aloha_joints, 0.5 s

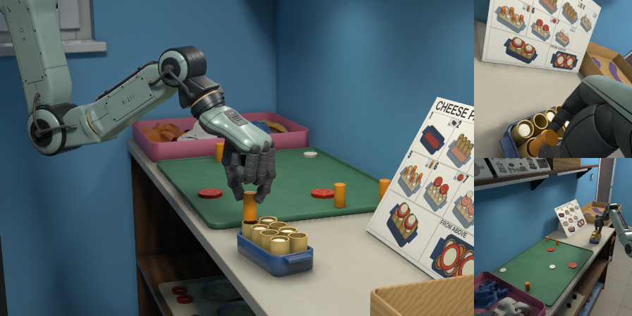R joints 73 5 116 0 -83 1, 249 -481 119, 1 0 -100, 28 -96 1, 9, tips 20 37 148, 21 76 150, 9 54 76, -13 52 68. Torso joints 755. Base. Camera -686 -1455 501, 66 71 -23, 73 -68 -2
[1.268, 0.084, 2.021, -0.007, -1.453, 0.018, 0.08, 0.020, 0.037, 0.148, 0.021, 0.076, 0.150, 0.009, 0.054, 0.076, -0.013, 0.052, 0.068, 0.755, 0.000, 0.000, 0.000]

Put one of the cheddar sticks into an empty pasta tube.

[1.262, 0.072, 2.021, -0.016, -1.418, 0.020, 0.00, 0.021, 0.046, 0.146, 0.022, 0.067, 0.148, 0.009, 0.054, 0.076, -0.013, 0.052, 0.068, 0.755, 0.000, 0.000, 0.000]
